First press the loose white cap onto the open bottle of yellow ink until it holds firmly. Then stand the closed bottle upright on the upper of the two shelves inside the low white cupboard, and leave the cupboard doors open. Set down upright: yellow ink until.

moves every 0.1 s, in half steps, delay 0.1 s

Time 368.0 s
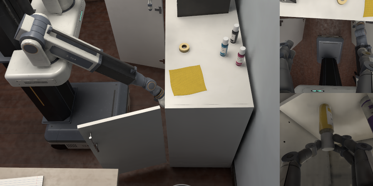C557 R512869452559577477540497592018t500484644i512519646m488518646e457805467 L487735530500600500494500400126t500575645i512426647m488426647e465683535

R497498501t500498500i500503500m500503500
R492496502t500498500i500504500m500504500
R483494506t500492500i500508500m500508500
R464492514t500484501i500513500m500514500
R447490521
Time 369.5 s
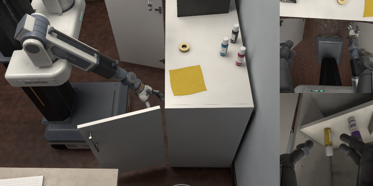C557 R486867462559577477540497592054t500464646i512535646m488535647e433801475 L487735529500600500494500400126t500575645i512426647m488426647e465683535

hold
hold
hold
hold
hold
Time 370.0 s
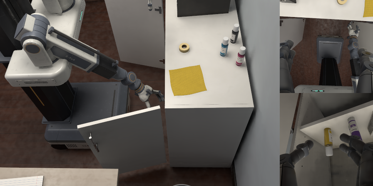C557 R486867462559577477540497592054t500464646i512535646m488535647e433801475 L487735529500600500494500400126t500575645i512426647m488426647e465683535

hold
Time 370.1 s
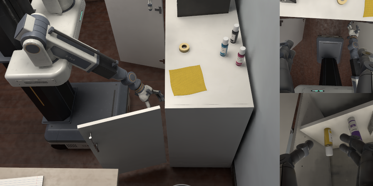C557 R486867462559577477540497592054t500464646i512535646m488535647e433801475 L487735529500600500494500400126t500575645i512426647m488426647e465683535

hold
hold
hold
hold
hold
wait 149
done
